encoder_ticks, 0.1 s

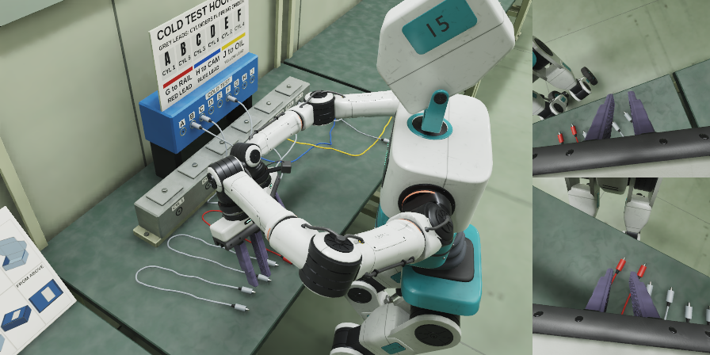R joints 82 -8 -83 61 102 -102 -111, 375 87 78, -42 -1 -91, -3 100 0, 31. L joints 129 52 -125 101 -64 106 11, 371 347 200, -32 19 -93, 50 87 0, 27. Torso joints 300. Base. Camera 185 977 1103, 19 -71 -68, -96 -28 1
2976,1962,1101,2742,3209,886,786,31,3521,2645,625,3197,1319,3250,2169,27,300,0,0,2048

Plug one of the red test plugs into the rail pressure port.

2968,1975,1102,2762,3207,898,813,22,3521,2645,625,3197,1320,3250,2169,27,300,0,0,2048
